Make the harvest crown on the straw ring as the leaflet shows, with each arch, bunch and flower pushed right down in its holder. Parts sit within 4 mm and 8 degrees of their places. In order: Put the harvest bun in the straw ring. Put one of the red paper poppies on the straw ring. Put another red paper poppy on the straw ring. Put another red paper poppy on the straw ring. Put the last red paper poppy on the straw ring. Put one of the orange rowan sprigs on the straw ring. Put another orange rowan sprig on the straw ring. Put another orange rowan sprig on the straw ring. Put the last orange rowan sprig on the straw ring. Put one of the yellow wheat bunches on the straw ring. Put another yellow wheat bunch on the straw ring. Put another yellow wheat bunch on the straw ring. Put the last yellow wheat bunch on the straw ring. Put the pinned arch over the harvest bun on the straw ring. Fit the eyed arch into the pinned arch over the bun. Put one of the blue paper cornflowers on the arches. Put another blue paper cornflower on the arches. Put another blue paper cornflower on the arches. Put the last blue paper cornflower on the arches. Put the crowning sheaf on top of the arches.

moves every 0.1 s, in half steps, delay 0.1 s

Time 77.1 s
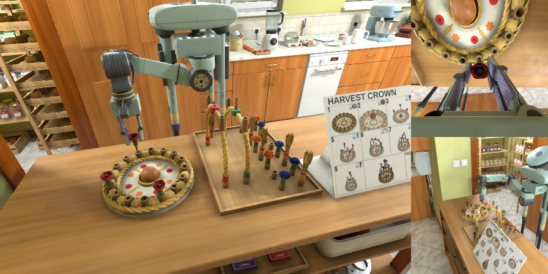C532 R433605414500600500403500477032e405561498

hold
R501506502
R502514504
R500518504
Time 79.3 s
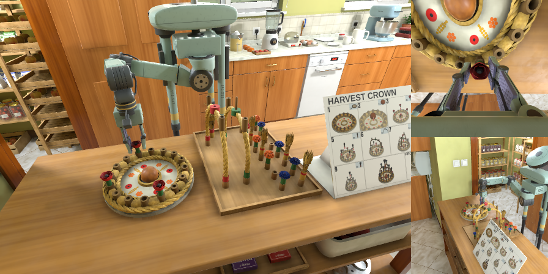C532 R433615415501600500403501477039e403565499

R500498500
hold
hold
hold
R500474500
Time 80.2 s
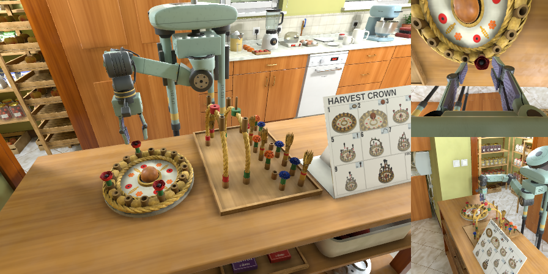C532 R435603415500600500403500477051e405560499

R569462549
R579474555
R580480553500500500503
R582480552
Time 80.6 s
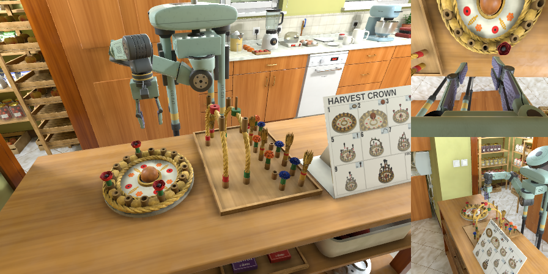C532 R450594426500600499403500477051e407554503

R578480549502500499500
R583478551504500498495e506490486
R586476552e503500471
R587480549e507490467
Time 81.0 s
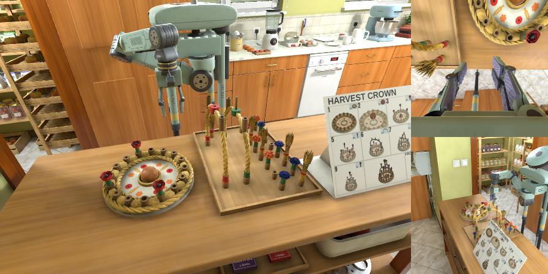C532 R468589437499600500403499477054e409549503

R588482546502500499505e509492452
R595488543e514500427
R596494535e520500415
R595498526501500497500e532498406
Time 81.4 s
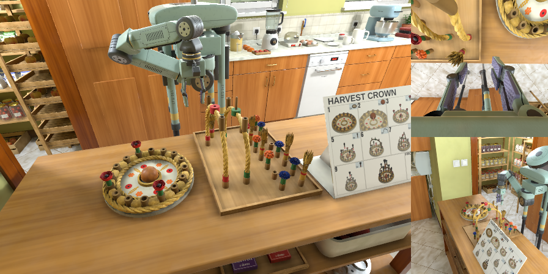C532 R488586447499600500403499477048e411547492

R595500522e542496399
R595502522e553486404
R595502522e563470422
R601508517e577480410
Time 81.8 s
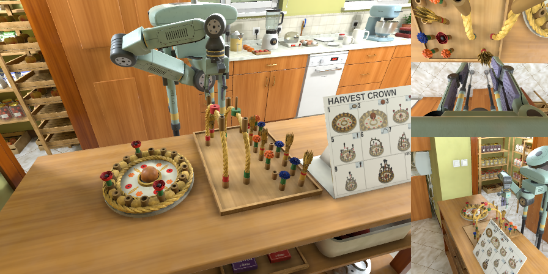C532 R509586453499600500403499477049e421545471

R599516504e584510390
R588534487e583538388
R575550471e571536415
R553566467
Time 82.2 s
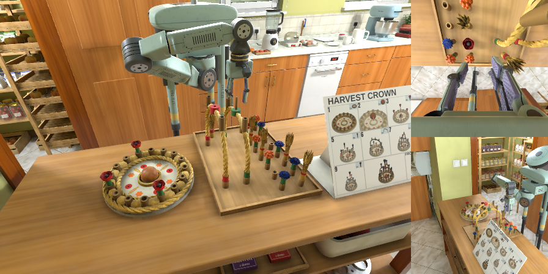C532 R529591452499600501403499477049e439545449

R538578469
R520582478
R506580490e501534481
R501568497
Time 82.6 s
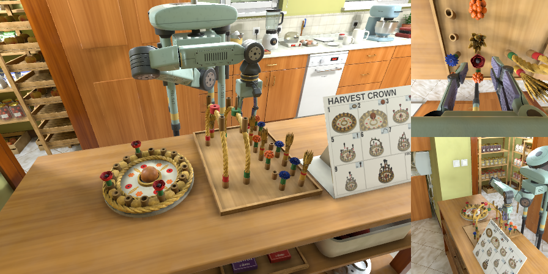C532 R536608447499600501403499477049e447550441

R500552500
R500526500
R500508500
hold
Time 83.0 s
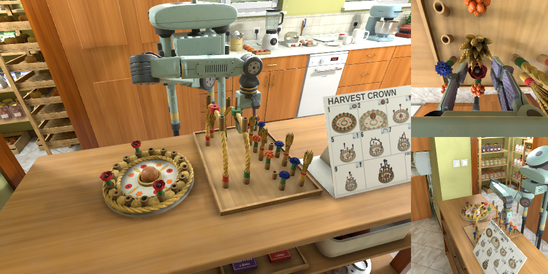C532 R536617447500600500403500477049e446555438

hold
R503500501
R504500500500500500481
hold
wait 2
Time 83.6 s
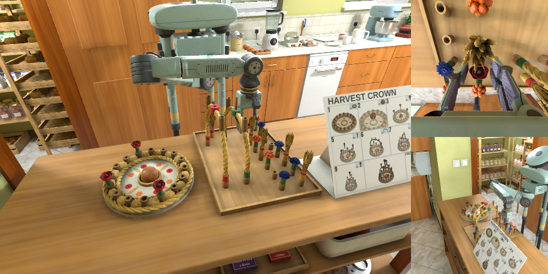C532 R537617447500600500403500477043e447555438

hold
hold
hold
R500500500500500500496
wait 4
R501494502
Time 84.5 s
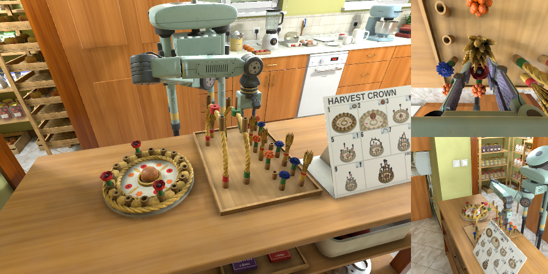C532 R537617447500600500403500477032e447555438

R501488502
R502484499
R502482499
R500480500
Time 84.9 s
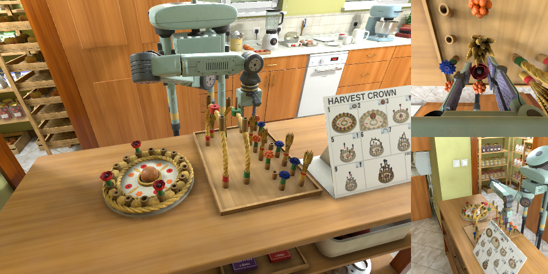C532 R537614447500600500403500477033e447554438

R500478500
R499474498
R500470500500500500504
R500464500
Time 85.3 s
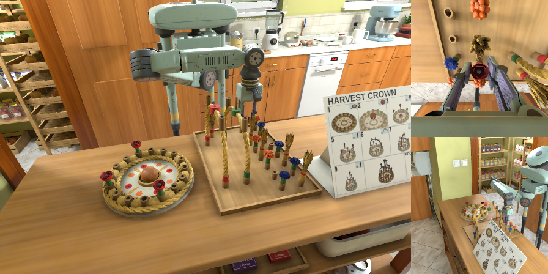C532 R537609447500600500403500477033e447552439

R499458498
R494448501
R485438506
R469434514e478490523
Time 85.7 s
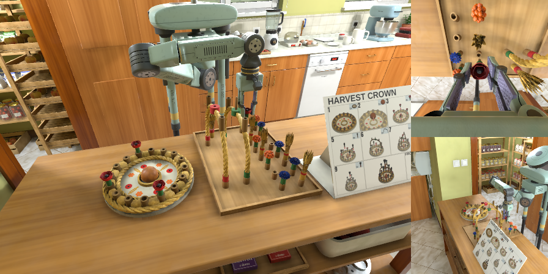C532 R536598447500600500403500477032e447548441

R451430519
R436440516
R422454507
R410472498
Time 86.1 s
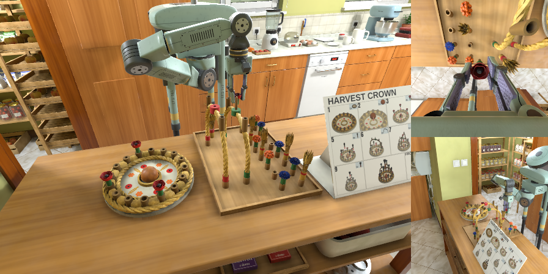C532 R524584450501600499403501477032e439547448

R406488489e431530557
R405496482e426508587
R405498478e433498596
R405500474e442502596
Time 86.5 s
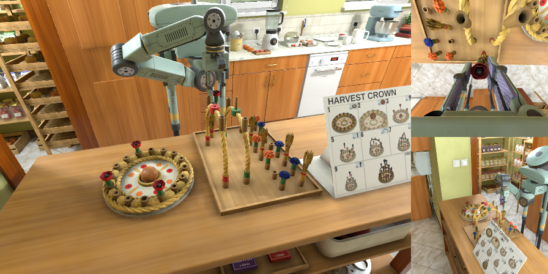C532 R504581447501600500403501477032e423552463

R405502466e454502592
R415510454e469500573
R425520440e483490554
R445528422
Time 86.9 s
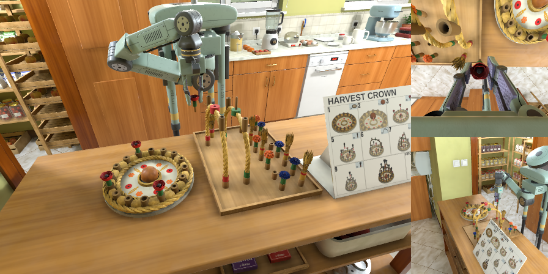C532 R484582439501600501403501477032e412552482

R464532410e505508479
R478536407
R484534409
R489532411
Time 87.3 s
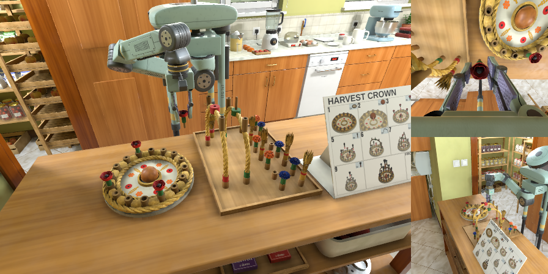C532 R477589420500600501403501477032e412553479

R491534414
R493546436
R494556463
R496556484
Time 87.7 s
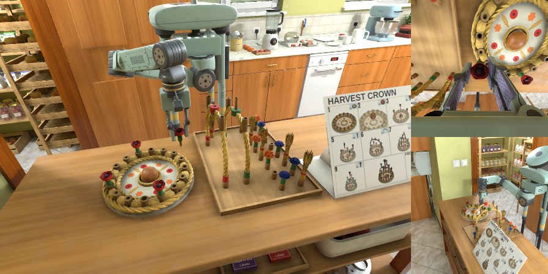C532 R474598405500600501403500477032e415557470

R500546496
R500526500
hold
hold
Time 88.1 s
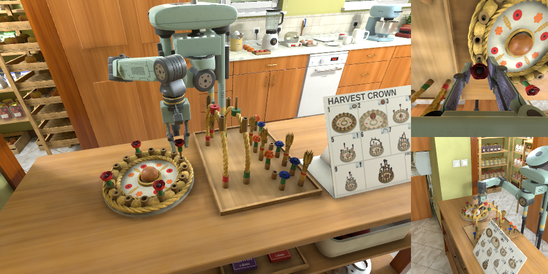C532 R474606403500600500403500477032e414562469

hold
R502502499
R504506498
R501512497
R501516497
R500518500
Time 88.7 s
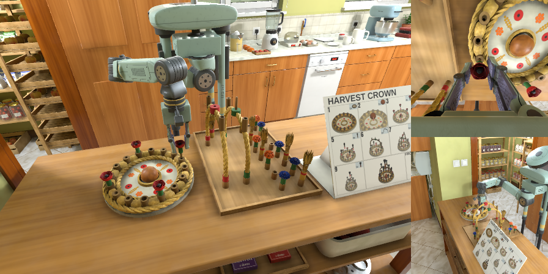C532 R474608403500600500403500477032e414562469

R501520502
R503520501
R503518501
R503514501
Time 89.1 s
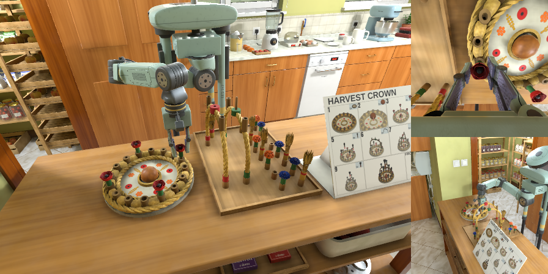C532 R474612403500600500403500477032e414564469

R503510501
R502508499
R502506499
hold
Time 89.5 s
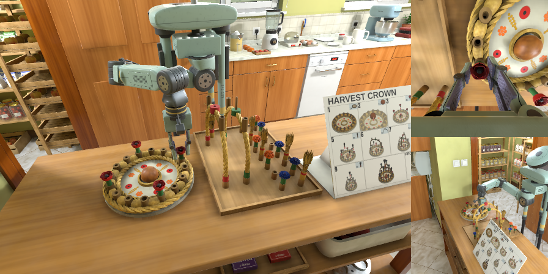C532 R474614403500600500403500477032e414565469

hold
R503502501
R501498502502500499518
hold
R500498500
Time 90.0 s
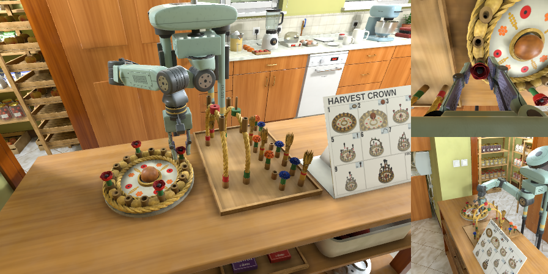C532 R475614403500600500403500477037e414565469

hold
hold
hold
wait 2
R499474498
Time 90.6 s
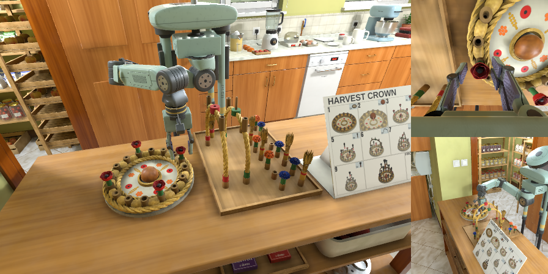C532 R474614403500600501403500477050e414565469

R500448500
R499434507
R500434521
R503444548
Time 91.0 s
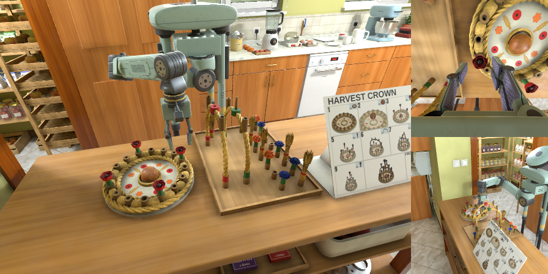C532 R474602404500600500403500477050e415560469

R508456575500500500503
R511466589500500500503e481490551
R513470593500500500503
R515472592502500499496
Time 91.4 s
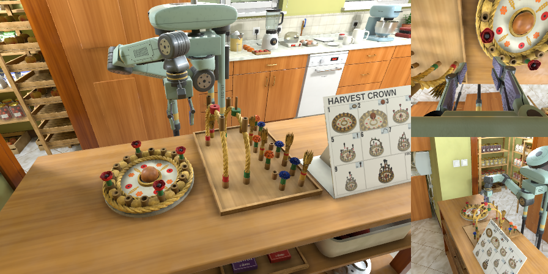C532 R476593421500600499403500477054e412556478

R517474593502500499495
R527476590
R541478582
R561486568
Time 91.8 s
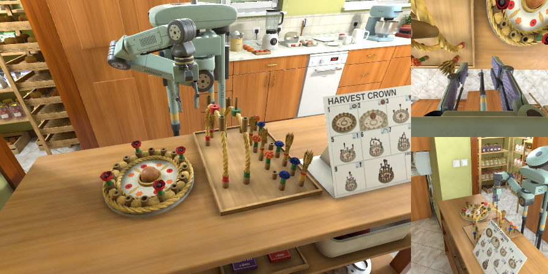C532 R481587441500600499403499477049e410553489

R578492554e522472461
R588498537e532482424
R590502525e543490405
R594502520e554476415
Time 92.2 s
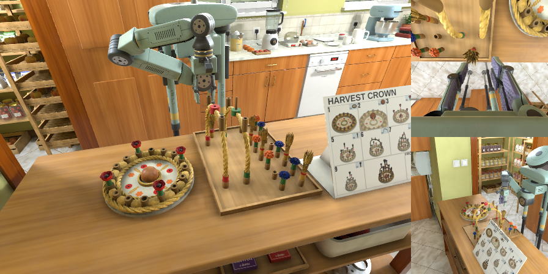C532 R498585451499600499403499477049e414547482

R597502521e565470418
R595508522e572494401
R593522521e580518385
R583538520e576520403
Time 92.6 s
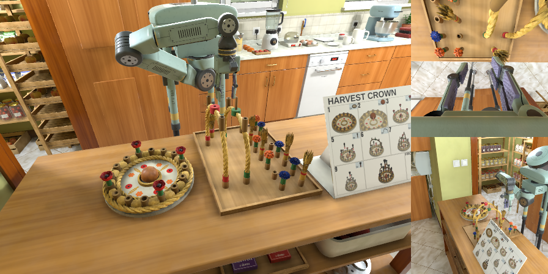C532 R519586456499600500403499477049e429542462

R572550521e570522422
R551568516e554536435
R531580508
R517580502
